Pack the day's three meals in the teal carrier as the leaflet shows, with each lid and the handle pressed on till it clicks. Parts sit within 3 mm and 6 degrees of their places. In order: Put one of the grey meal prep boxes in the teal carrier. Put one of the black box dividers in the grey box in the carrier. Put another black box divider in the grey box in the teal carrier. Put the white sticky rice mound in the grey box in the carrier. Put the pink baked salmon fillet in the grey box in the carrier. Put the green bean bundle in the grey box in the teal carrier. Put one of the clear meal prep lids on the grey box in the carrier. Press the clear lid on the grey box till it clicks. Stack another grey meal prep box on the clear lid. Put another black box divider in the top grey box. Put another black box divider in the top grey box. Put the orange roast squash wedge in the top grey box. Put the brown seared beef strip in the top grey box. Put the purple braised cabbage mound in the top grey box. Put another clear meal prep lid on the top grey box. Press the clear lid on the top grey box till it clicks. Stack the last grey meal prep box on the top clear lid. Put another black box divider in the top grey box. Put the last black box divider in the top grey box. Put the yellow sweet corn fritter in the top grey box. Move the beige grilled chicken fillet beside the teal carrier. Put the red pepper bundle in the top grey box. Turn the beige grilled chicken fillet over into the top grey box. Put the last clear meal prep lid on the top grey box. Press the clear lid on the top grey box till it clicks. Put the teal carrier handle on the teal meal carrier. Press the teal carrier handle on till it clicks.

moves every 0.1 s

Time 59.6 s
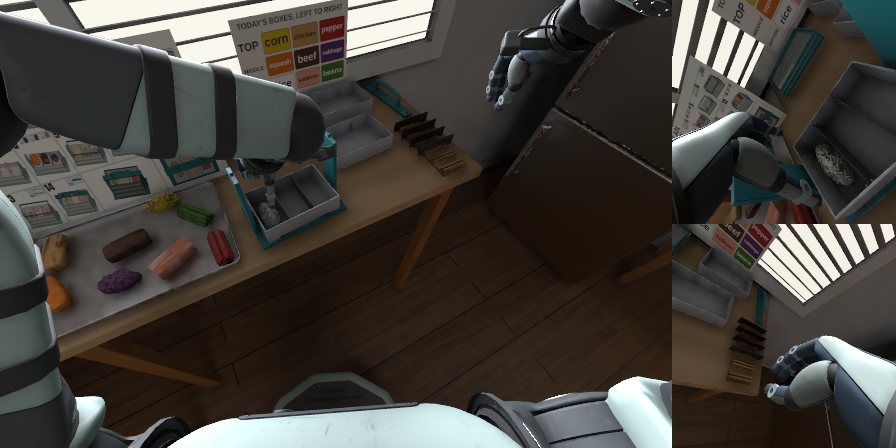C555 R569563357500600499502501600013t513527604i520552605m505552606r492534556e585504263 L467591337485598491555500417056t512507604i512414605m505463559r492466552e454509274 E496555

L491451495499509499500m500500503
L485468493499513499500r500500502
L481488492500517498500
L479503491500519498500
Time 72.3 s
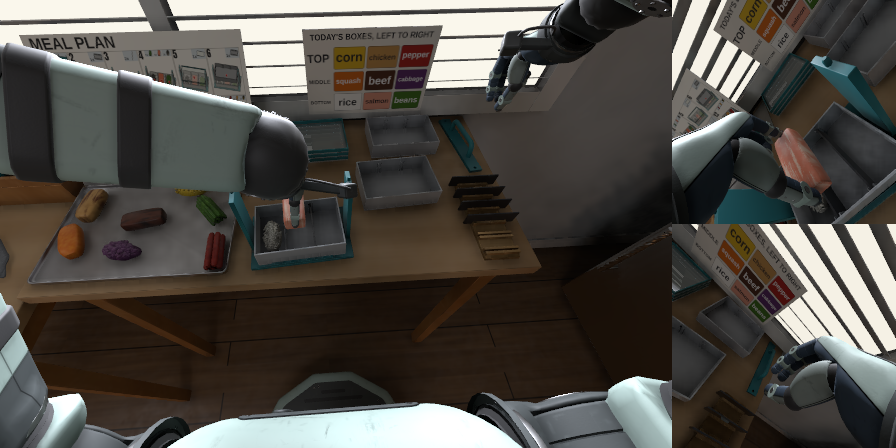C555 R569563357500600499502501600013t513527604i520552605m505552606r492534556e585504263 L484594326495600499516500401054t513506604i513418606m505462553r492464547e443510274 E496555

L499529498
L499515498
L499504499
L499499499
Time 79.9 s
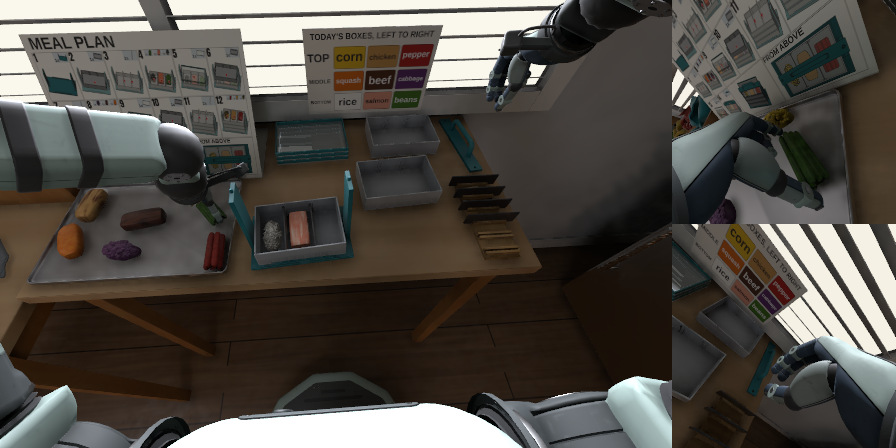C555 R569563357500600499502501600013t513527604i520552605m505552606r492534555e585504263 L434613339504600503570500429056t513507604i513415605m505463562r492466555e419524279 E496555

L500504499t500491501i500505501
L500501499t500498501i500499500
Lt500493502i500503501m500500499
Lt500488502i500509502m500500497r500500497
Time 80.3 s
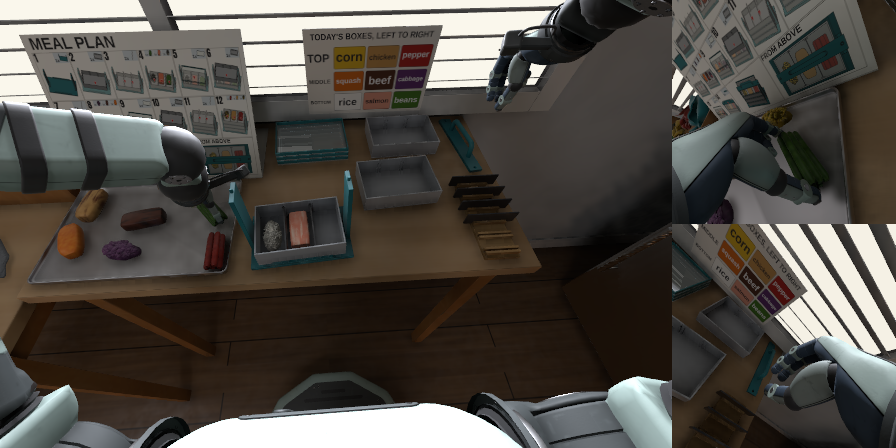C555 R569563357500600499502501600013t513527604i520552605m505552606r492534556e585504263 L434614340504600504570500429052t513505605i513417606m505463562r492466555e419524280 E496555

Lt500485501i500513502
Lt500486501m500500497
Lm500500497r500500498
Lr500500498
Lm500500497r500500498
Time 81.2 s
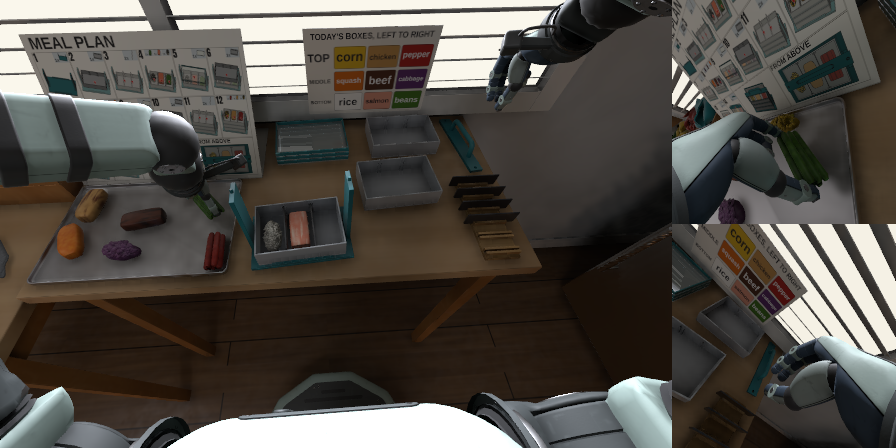C555 R569563357500600499502501600013t513527604i520552605m505552606r492534555e585504263 L435605340504600504570500429050t513503604i512418606m505463555r492466549e419521277 E496555

L518464504500504500500m500499498r500499498
L534478509500509500500
L546491513500512500500
L551498513500513500500
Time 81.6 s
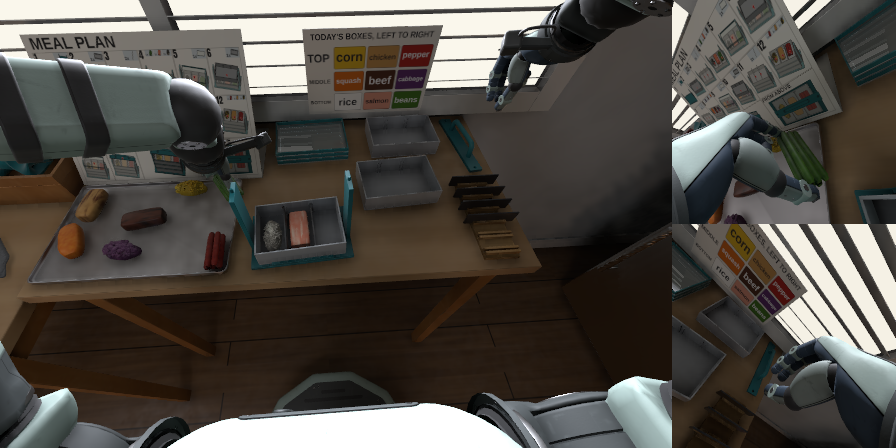C555 R569563358500600499502501600013t513527604i520552605m505552606r492534555e585504263 L450597345504600503560500420050t513503604i512418606m505462553r492465547e427516277 E496555

L551499509500513500500r500499499e527503514
L551499502500513500500
L550499493500514499500
L549499484501514499500
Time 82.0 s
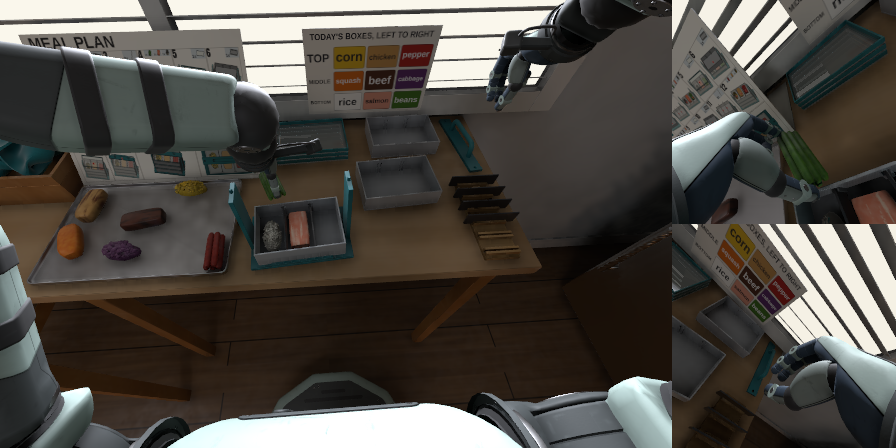C555 R569563357500600499502501600013t513527604i520552605m505552606r492534556e585504263 L472597345505600502542500409050t513503604i512418606m505462553r492464547e438516281 E496555

L545499477501513500500
L542499471500513500500
L540499467500512499500
L538499466500512499500
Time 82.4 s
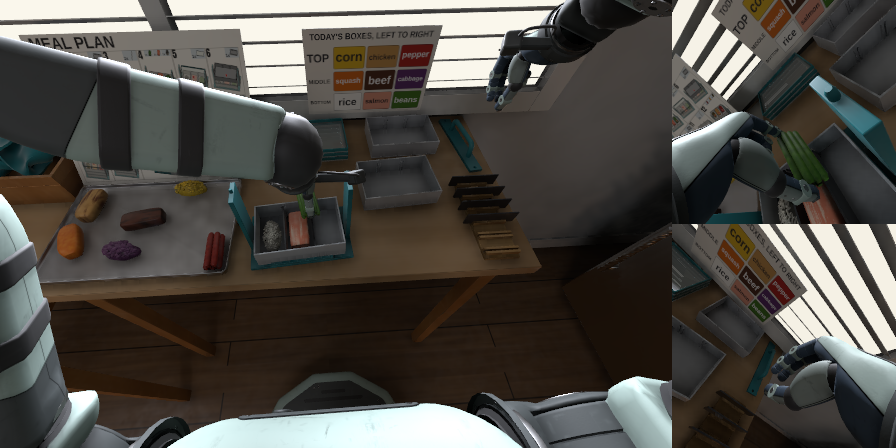C555 R569563357500600499502501600013t513527604i520552605m505552606r492534556e585504263 L490597333505600502525500403050t513503604i512418606m505462553r492464547e446513279 E496555

L531503472500510500500
L518509483500506500500e511504505
L508510493
L502506497499501499500
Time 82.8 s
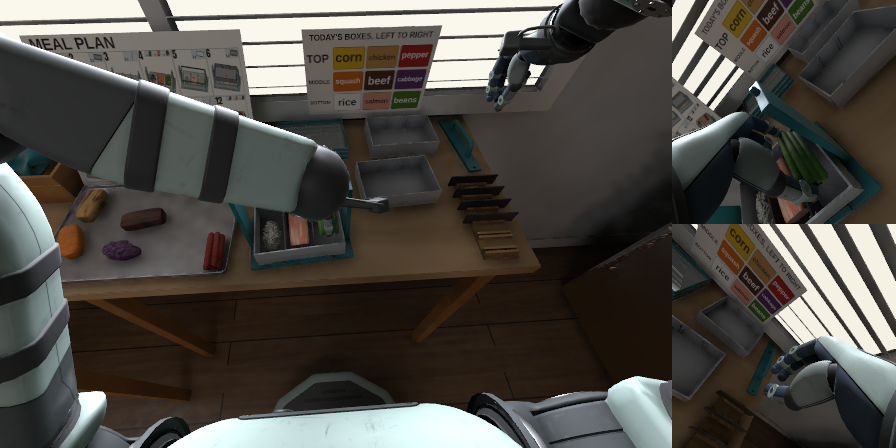C555 R569563358500600499502501600013t513527604i520552605m505552606r492534556e585504263 L498601327505600501517500401050t513503604i512418606m505462553r492464547e451513279 E496555

hold
hold
hold
hold
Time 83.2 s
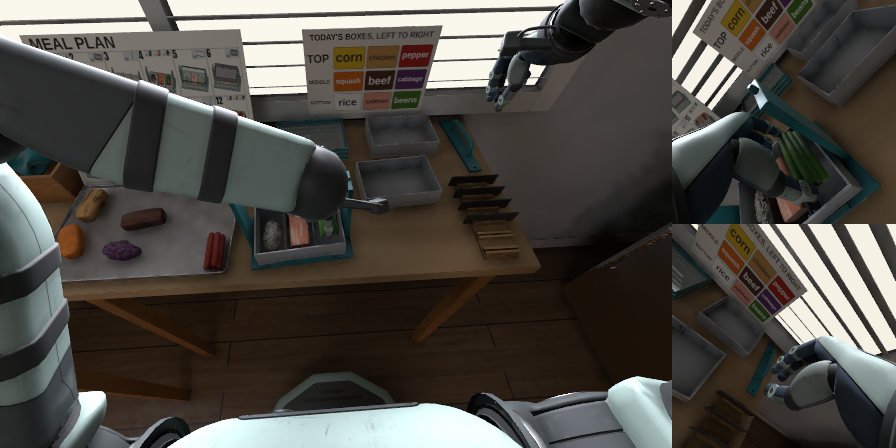C555 R569563357500600499502501600013t513527604i520552605m505552606r492534556e585504263 L498601327506600501517500401050t513503604i512418606m505462553r492464547e451514280 E496555

L498508502
L498516503
L499521502
L499521500
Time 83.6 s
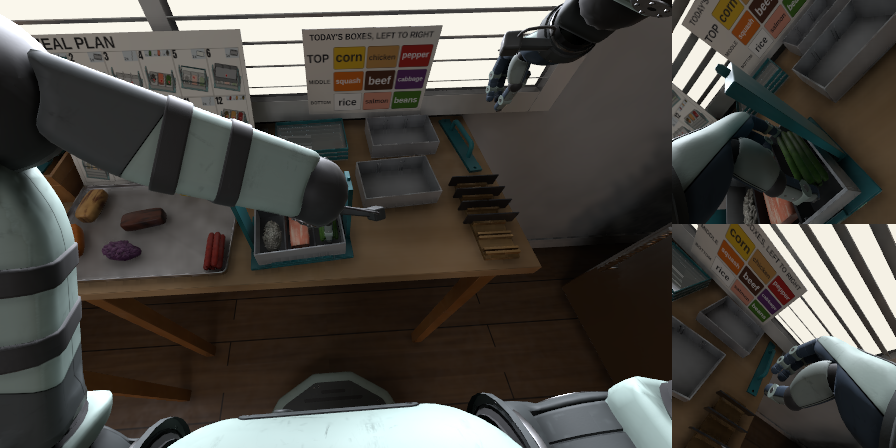C555 R569563358500600499502501600013t513527604i520552605m505552606r492534555e585504263 L498608328506600500517499401050t513503604i512418606m505462553r492464547e452516282 E496555

L499518498
L499512498
L499506498
hold
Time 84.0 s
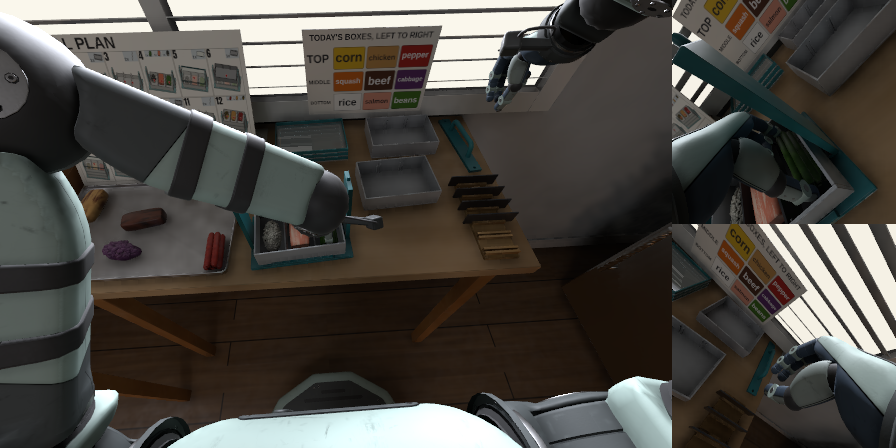C555 R569563357500600499502501600013t513527604i520552605m505552606r492534556e585504264 L498612328506600501517500401050t513503604i512418606m505462553r492464547e454519285 E496555

hold
hold
R487505503501499500500t500497500i500504500m500503499 L499502499t500494501i500506501
R474511506503499500500 L499501499t500499500i500499500
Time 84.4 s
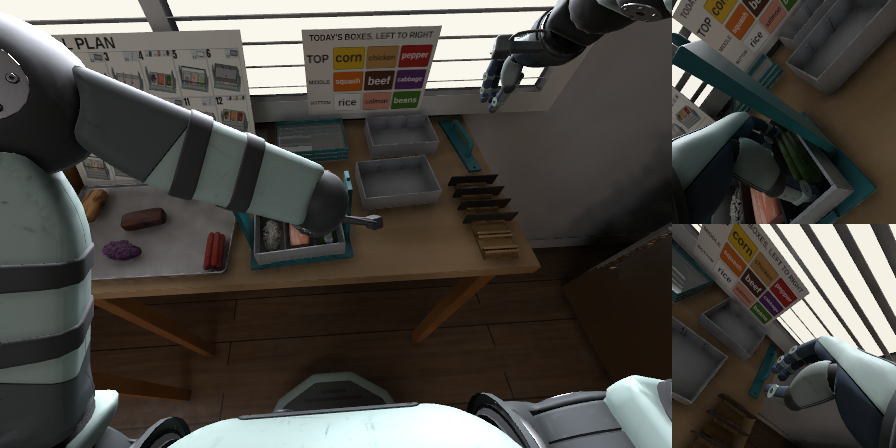C555 R566565359500600500501500600016t513525604i520553605m505553605r492534556e584505265 L498612328506600501517500401051t512503604i512418606m505462553r492464547e454519285 E496555

R461516510504498500500 Lt500501500
R454519512505498500500 L498499499
R451521513506497500500 L499491499t500501500i500501500
R451521512506497500500 L499481499i501500500
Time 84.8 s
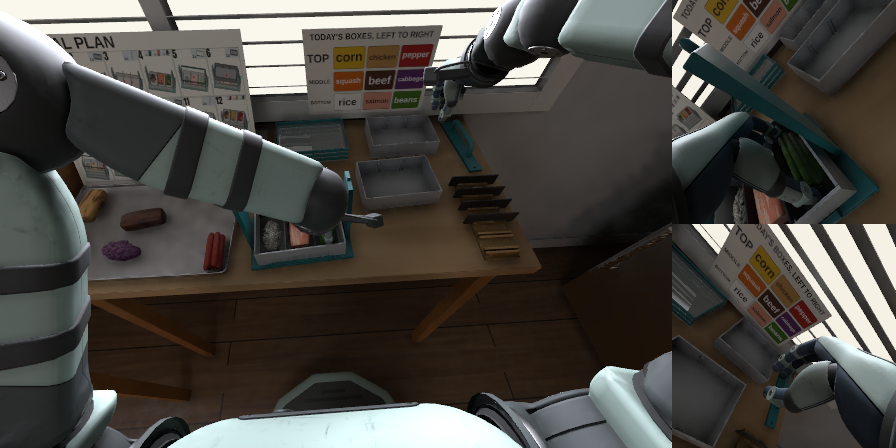C555 R547574364500600508498492600019t513524604i520555605m505555605r492534556e577505271 L498610328506600500517500401053t512505604i512417606m505462553r492464547e454518284 E496555

R451521511505497500500 L500473498t500501500i500498499
R450520512505498500500 L499467498t500502500m500500501r500501501
R451520513506498501500 L496459500m500501505r500501504
R451522513506497501500 L491453502m500502506r500500505e482484481
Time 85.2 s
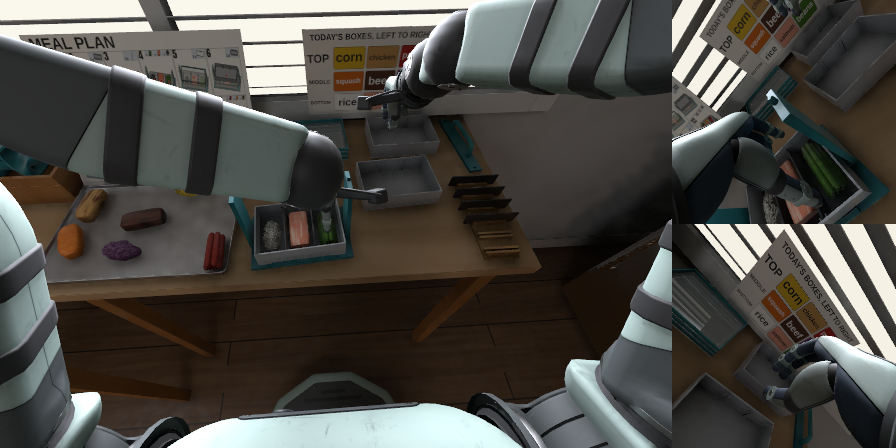C555 R526583369498599515495485599019t513524604i520555605m505555605r492534556e564508281 L497594328506600501517500401054t512507604i512418606m505463556r492465549e450512277 E496555

R452521512506497500500 L479457504500500501500i500496499m500501506r500500506e474488483
R451521512506497500500 L466466507m500500505r500501505
R451522513506497500500 L456475510
R451522513505498500500 L452482511500499501500r500501502
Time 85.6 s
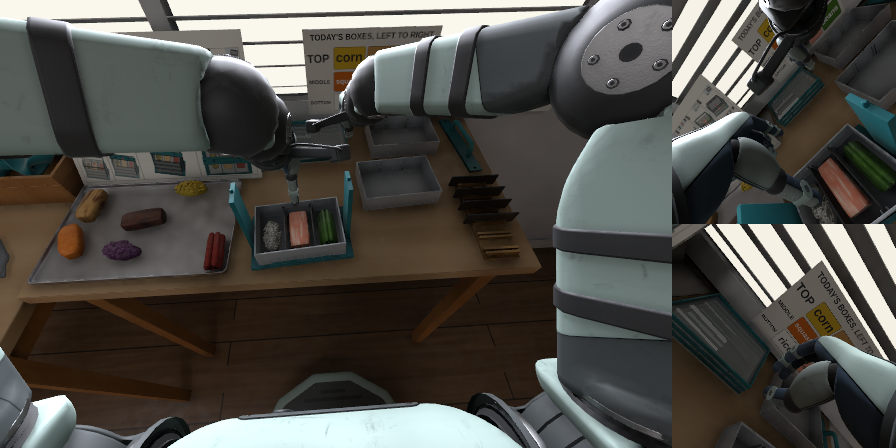C555 R505593375498597523490477597019t513524604i520555605m505555605r492534556e549516290 L482581331505600501517500401056t512508604i512414605m505463562r492466555e436508270 E496555

R452521512505498500500 L451485510
R456520511505497501500 L452485510500500501500
R469520508504498501500 L452485510500500501500
R483517504503499500500 L452485511500500502500
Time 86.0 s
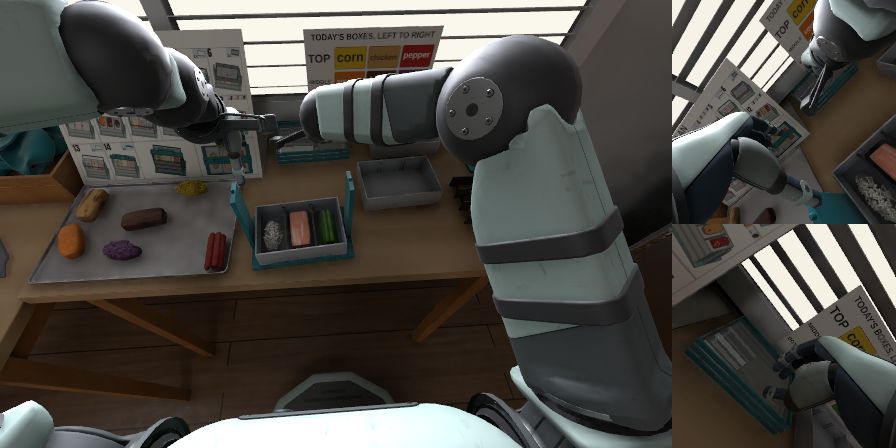C555 R489602379496596528488472595019t513524604i520555605m505555605r492534556e535526295 L461575336503600500517500402056t512508604i512414605m505463562r492466555e422509263 E496555

R494510501 L453485511e474509491
L453485511e477510492
L453485510500499501500e481509492
L453485510500499502500
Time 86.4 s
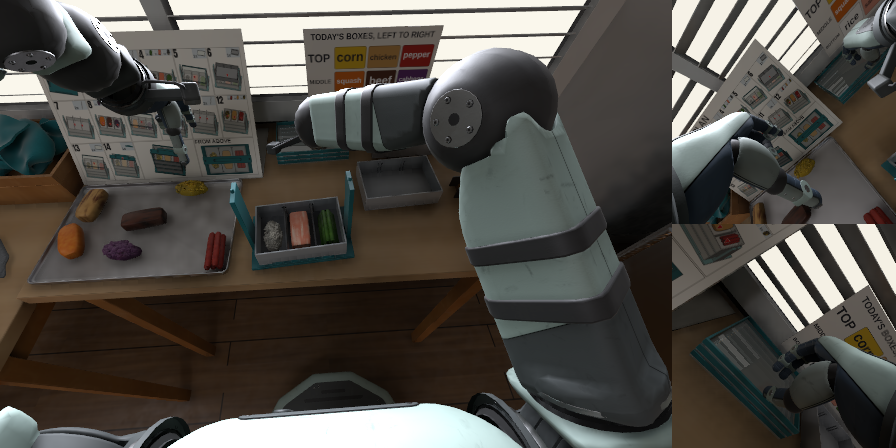C555 R488603380497596529487471595019t513524604i520555605m505555605r492534556e533529295 L440568340502600500518500402056t512508604i512414605m505463562r492466555e411513258 E496555

L453485510
L456485510
L464488508500500501500
L476492506
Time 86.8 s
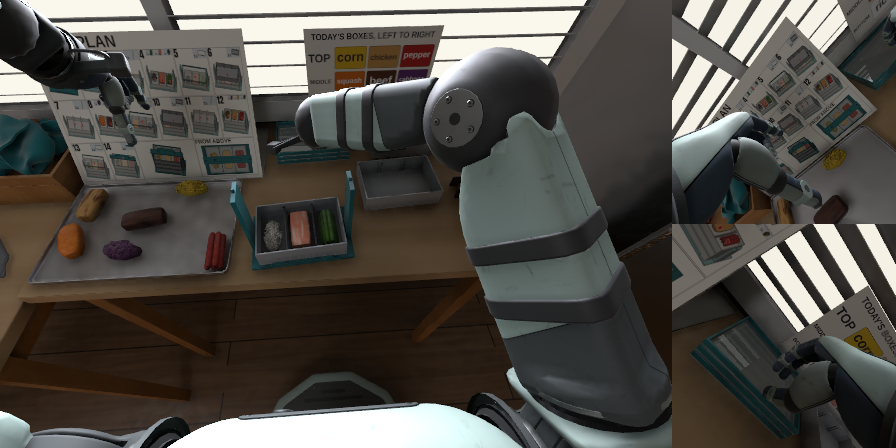C555 R488603380497596529487471595019t513524604i520555605m505555605r492534556e533528295 L422563344501600500518500402056t512508604i512414605m505463562r492466555e407515255 E496555

L488495503
hold
hold
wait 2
R501500499
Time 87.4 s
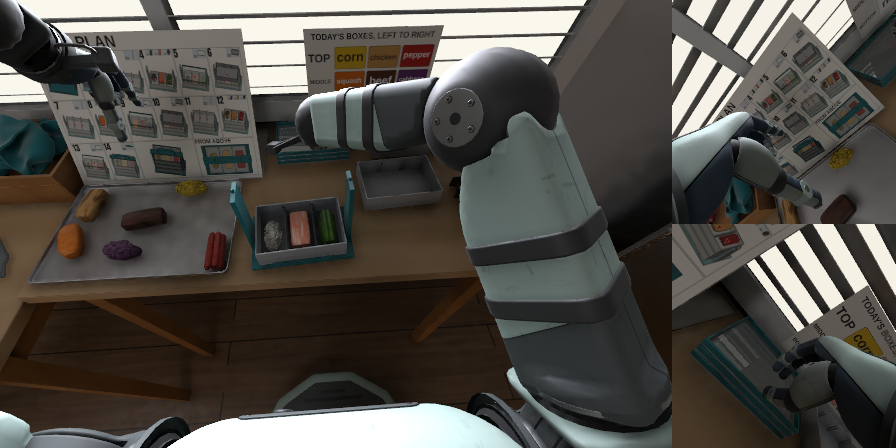C555 R488603380497596529487471595019t513524604i520555605m505555605r492534556e533528295 L420563345500600500518500402056t512508604i512414605m505463562r492466555e407515255 E496555

L503499498
L504499498
hold
hold
hold
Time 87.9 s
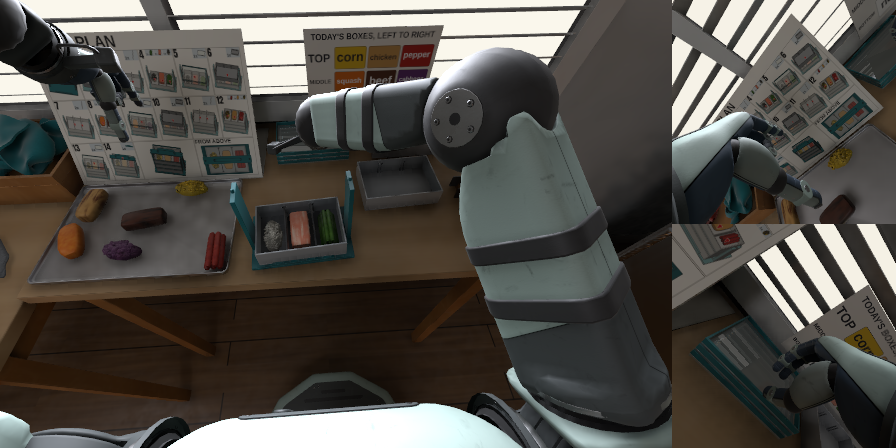C555 R488603380497596529487471595019t513524604i520555605m505555605r492534556e533529295 L420563345500600500518500402056t512508604i512414605m505463562r492466555e407515255 E496555

R500508499
R500516499
R501519499
R501515500t500501500i500499500m500499500
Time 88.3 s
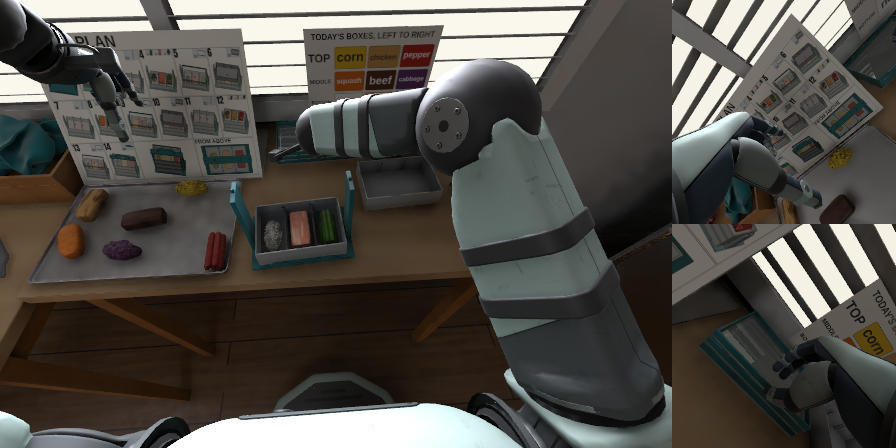C555 R488609380497596529487471595019t513524604i520555605m505555605r492534556e532532297 L421563345500600500518500402056t512508604i512414605m505463562r492466555e407515255 E496555

R501510499t500505500i500496500m500496500
R501504499
R502501499i500496500m500496500
Rt500504500i500495500m500496500
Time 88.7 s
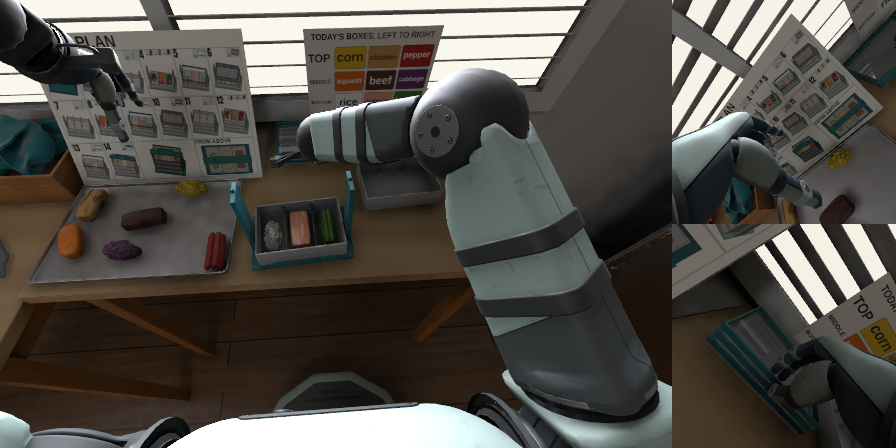C555 R488612380496596529487471595012t513528604i520552605m505552605r492534556e531533298 L421563345500600500518500402056t512508604i512414605m505463562r492466555e407515255 E496555

Rt500504500m500495500
Rt500504500i500495500m500495500
Rt500499500i500495500m500494500
Ri500495500m500493499
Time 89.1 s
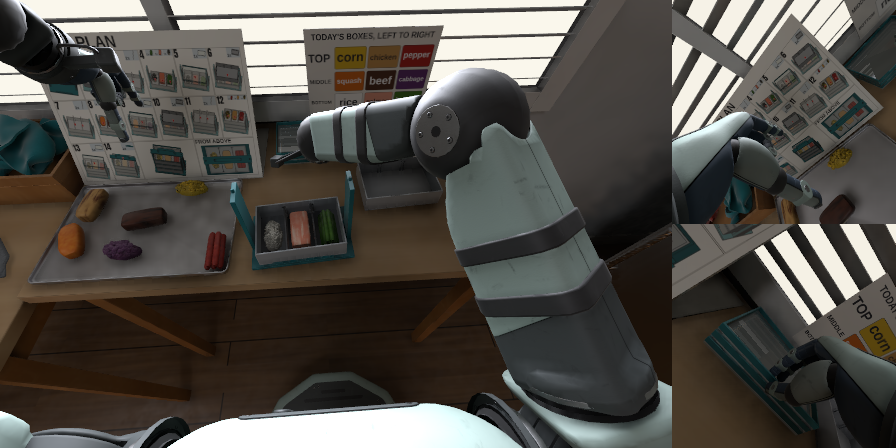C555 R488611380496595529487470595007t513529605i520546606m506551607r492534556e532533298 L421563345500600500518500402056t512508604i512414605m505463562r492466555e407515256 E496555

Ri500495500m499492499
Rt500503499i500498499m499495498
Rt500509498i499498499m499494497r500500499
Rt501515495i499496497m499492495r500500497
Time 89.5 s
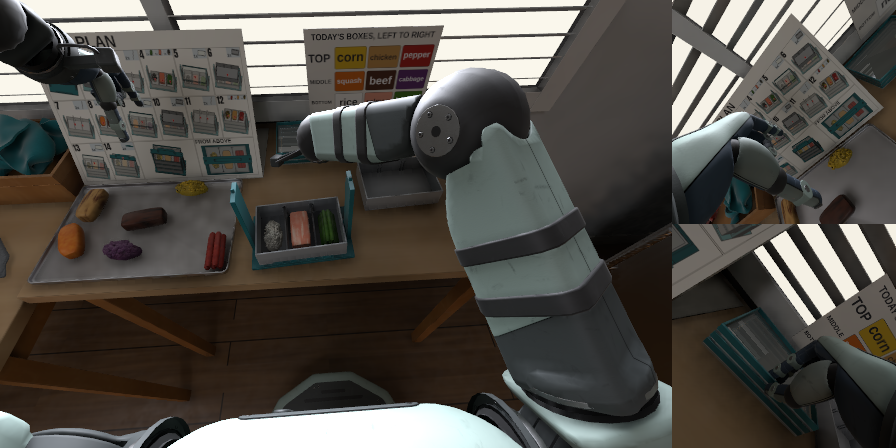C555 R488611380496595530487470595004t513528605i519542605m505548606r492534555e532533298 L421563345500600500518500402056t512508604i512414605m505463562r492466555e407515255 E496555

R501501498t502517494i499495497m499491495
R501492498t502515495
R501481499t501514495i497491496m500495498r500500498
R501466499r500500498
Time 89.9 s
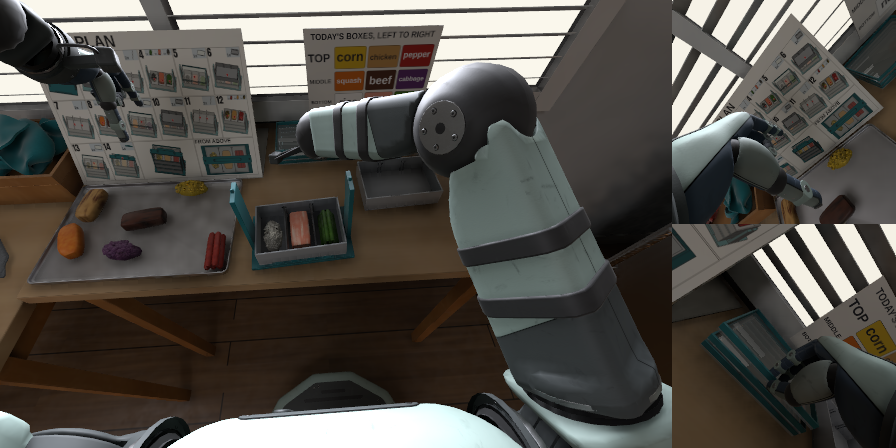C555 R488608380497596529487471595000t513532604i520543605m505544604r492534552e532531297 L421563345500600500518500402056t512508604i512414605m505463562r492466555e407515255 E496555

R501455498r500500498
R501449497m500494497r500500498
R501448496
R499449492501498501500i499491496m499493496r500500498
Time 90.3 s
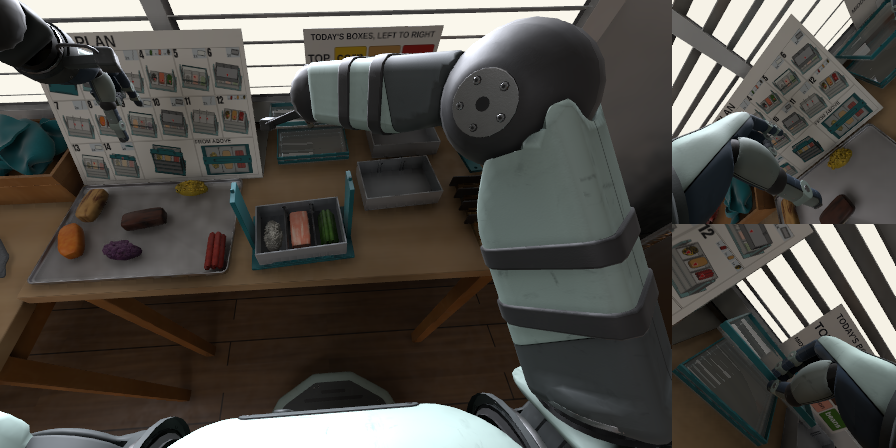C555 R488588379497596529487471595000t512532604i518543605m506545605r492534550e534522291 L421563345500600500518500402056t512508604i512414605m505463562r492466555e407515255 E496555

R497452486501496501500e511479485
R493459475502493501500
R490467464503491501500r500501499
R486478456504488501500
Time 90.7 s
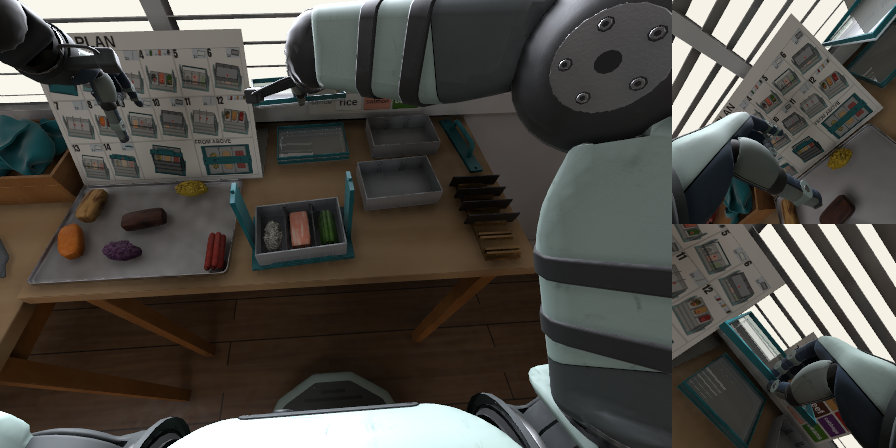C555 R484571370492595531479468592000t512532604i519543605m504544604r492534548e540511282 L421563345500600500518500402056t512508604i512414605m505463562r492466555e407515255 E496555

R485488452504487501500
R484494451504487502500
R485497452504486502500i498492497r499501499
R485498452504486501500
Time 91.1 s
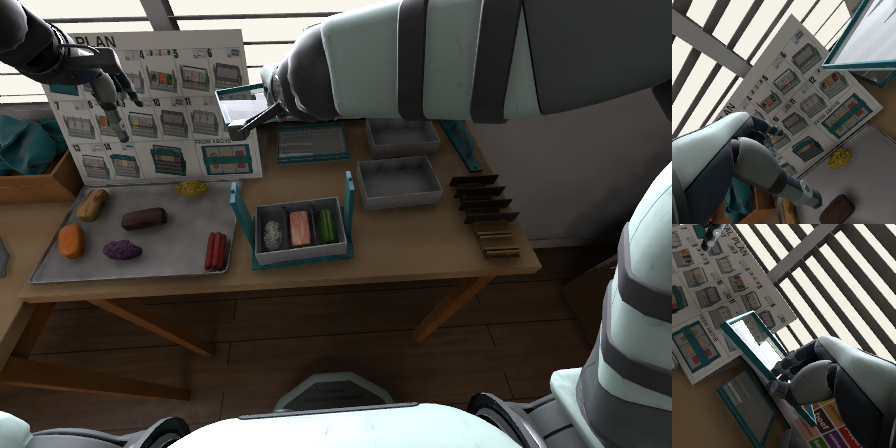C555 R477567350484592535462462584000t512532604i519543605m504544604r492535548e547503272 L420563345500600500518500402056t512508604i512414605m505463562r492466555e407515256 E496555

R486498454504487501500e514493490
R488498463503490501500e515499500
R492499474502493501500e513502506
R497499487501496501500
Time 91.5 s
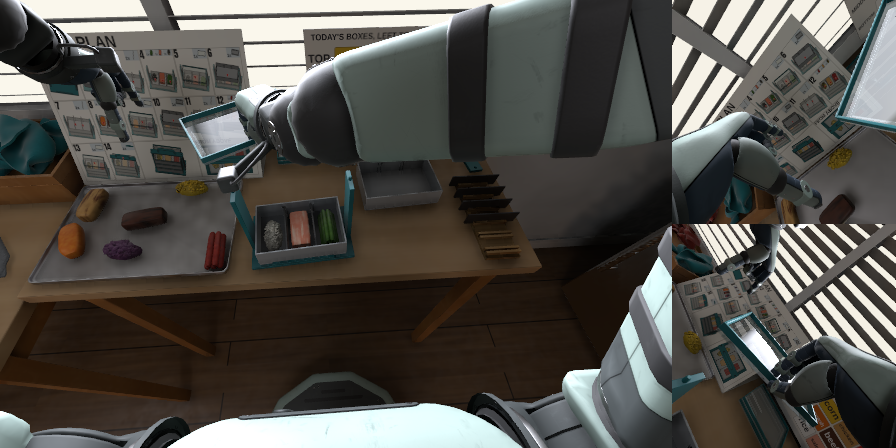C555 R472566334477590536451457576000t512532604i519543605m504544604r491536547e552501270 L420563345500600500518500402056t512508604i512414605m505463562r492466555e407515256 E496555

R500499495
hold
hold
hold
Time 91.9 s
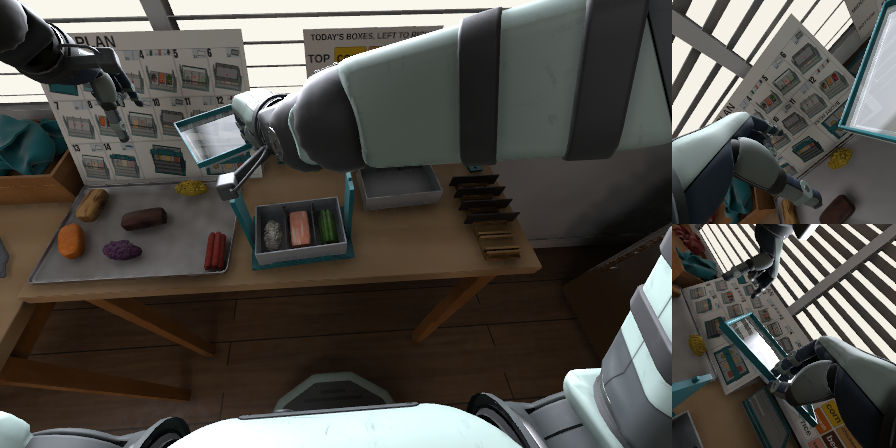C555 R472566333476590536450457575000t512532604i519543605m504544604r491536547e553501270 L420563345500600500518500402056t512508604i512414605m505463562r492466555e407515256 E496555

hold
B498502496
B492508485
Rt502512496m500492496 B485517469
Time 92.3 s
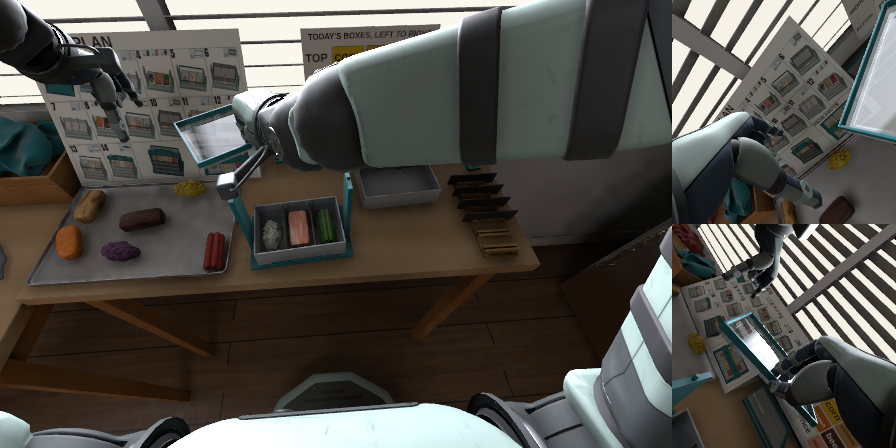C555 R471566333476590535450457575000t512532604i519543605m504544604r491536547e552501269 L420563345500600500518500402056t512508604i512414605m505463562r492466555e406515255 E496555

B477526453
B471533442
B468537434
B467539431
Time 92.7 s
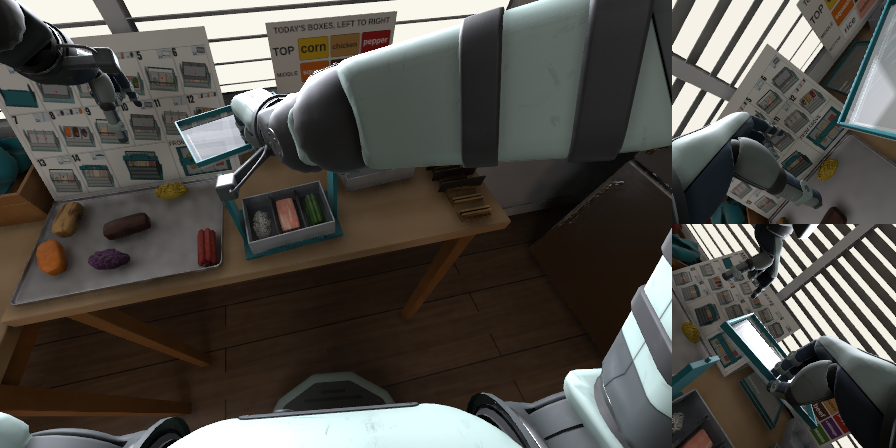C555 R472566333476590536450457575000t512532604i519543605m505544604r491536547e553501270 L420562345500600500518500402056t512508604i512414605m505463562r492466555e406515256 E496555

B467539431
B469536435
B474530445
B480523458
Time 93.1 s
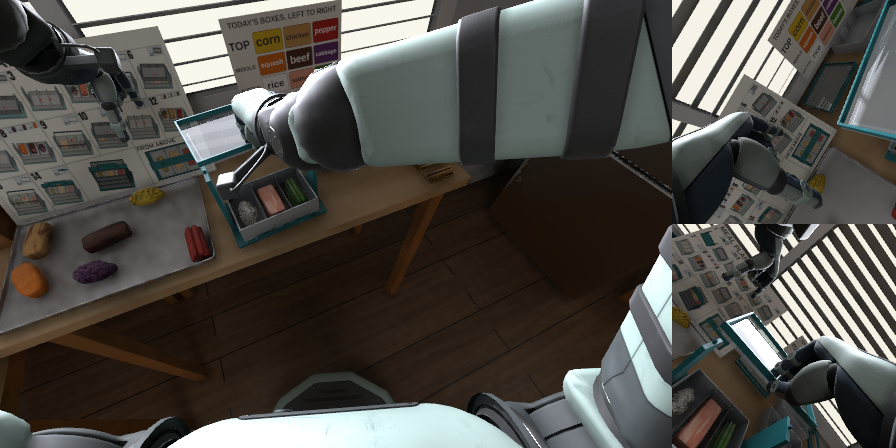C555 R472566333476590536450457575000t512532604i519543605m505544604r491536547e553502271 L420563345501600500518500402056t512508604i512414605m505463562r492466555e407515257 E496555

L503499500500500501500 B487514474
B495505489
hold
hold
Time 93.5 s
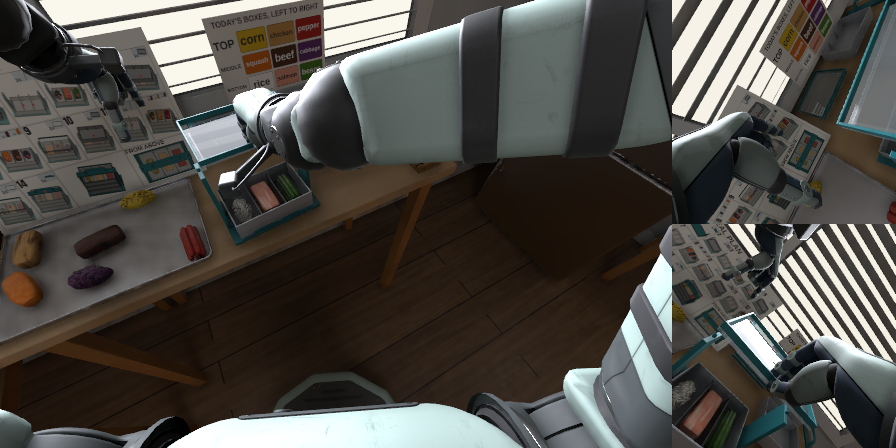C555 R472566334476590535450457575000t512532604i519543605m505544604r491536547e554502271 L421563345500600500518500402056t512508604i512414605m505463562r492466555e408515257 E496555

hold
hold
hold
hold
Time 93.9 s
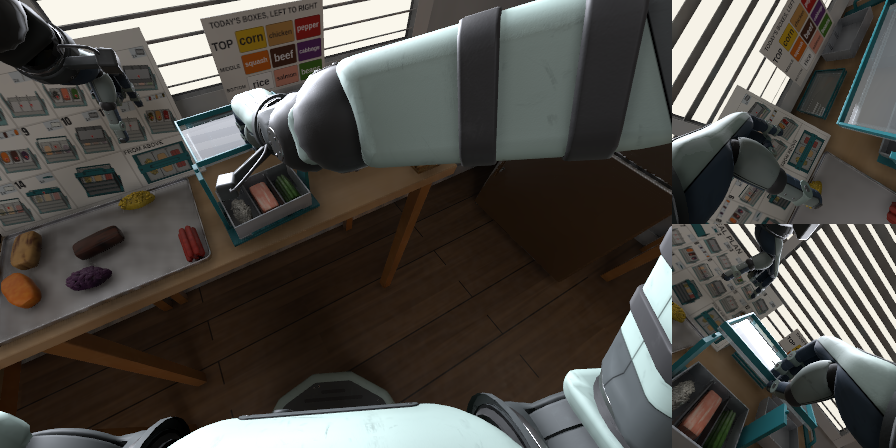C555 R472566333476590536450457575000t512532604i519543605m505544604r491536547e553501270 L420563345500600500518500402056t512508604i512414605m505463562r492466555e407515256 E496555

hold
hold
E510496
E535487
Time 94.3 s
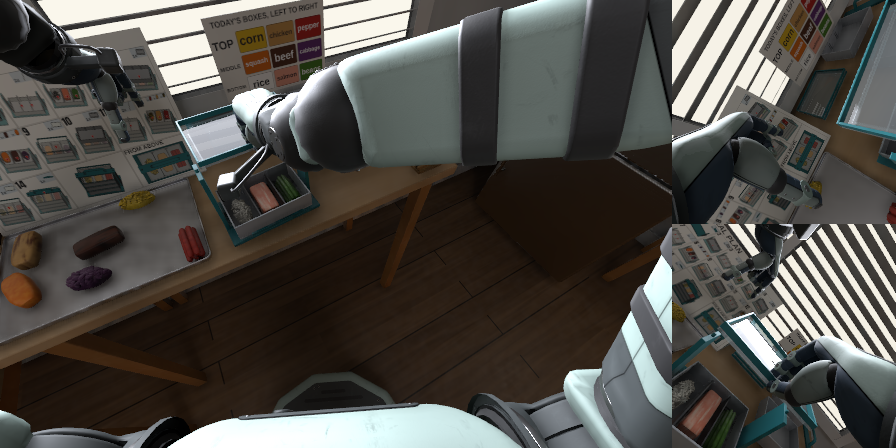C555 R472566333476590536450457576000t512532604i519543605m505544604r491536547e553502270 L421563345500600500517500401056t512508604i512414605m505463562r492466555e407515256 E497555

E564475
E584467
E584467
E562476
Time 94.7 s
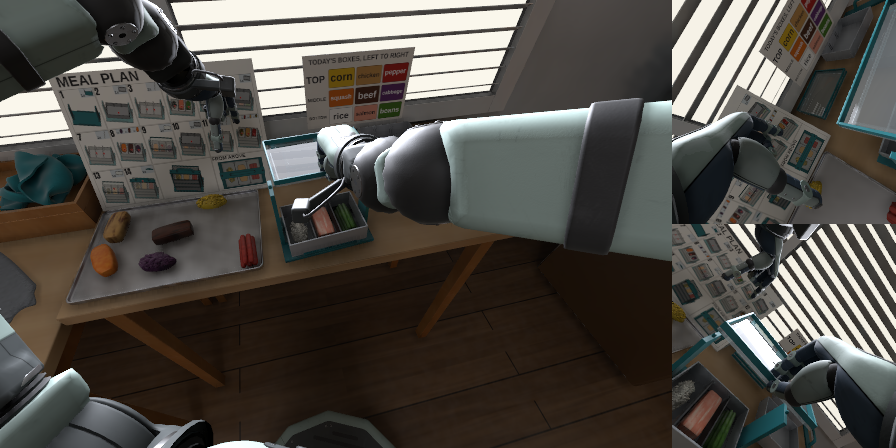C548 R505569336488590541475457587000t512532604i519543605m505544604r491536547e563504252 L459565363500600500487500401056t512508604i512414605m505463562r492466555e420517282 E514548

hold
R500499498 L500499498
hold
hold
